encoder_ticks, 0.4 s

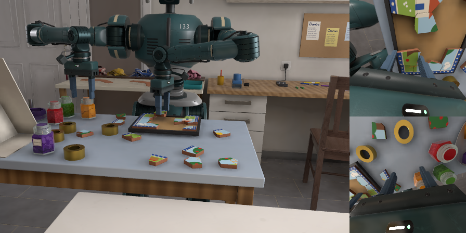R joints 95 80 -93 135 -88 91 69, 311 -299 112, 0 0 -100, -24 -97 0, 61. L joints 87 10 -99 124 -97 84 2, 251 -13 49, 0 0 -100, 92 -38 0, 56. Torso joints 355. Base. Camera 1405 65 343, -96 -3 -27, -3 100 2
3125,2963,993,3584,1047,3082,2829,61,3043,2165,920,3464,940,2999,2075,56,355,0,0,2048

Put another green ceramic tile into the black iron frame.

3125,2963,993,3584,1046,3082,2829,61,3027,2160,900,3456,915,2989,2077,51,355,0,0,2048
